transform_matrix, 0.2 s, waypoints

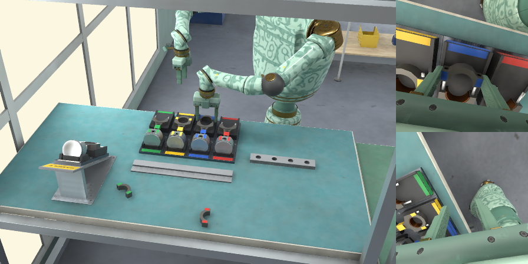R 480 -193 161, -1 0 -100, -77 -64 0, 50. L 472 13 55, 0 1 -100, -76 65 1, 71. Base. Camera 1380 1443 1152, -43 -70 -57, -86 51 1
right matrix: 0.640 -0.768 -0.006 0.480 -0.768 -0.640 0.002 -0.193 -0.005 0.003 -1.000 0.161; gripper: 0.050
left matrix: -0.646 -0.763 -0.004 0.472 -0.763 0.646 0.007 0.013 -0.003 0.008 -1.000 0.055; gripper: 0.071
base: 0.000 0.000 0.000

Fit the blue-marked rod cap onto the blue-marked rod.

right matrix: 0.640 -0.768 -0.005 0.480 -0.768 -0.640 0.001 -0.193 -0.004 0.003 -1.000 0.161
left matrix: -0.646 -0.764 -0.003 0.475 -0.764 0.646 0.008 0.018 -0.004 0.008 -1.000 0.056; gripper: 0.055
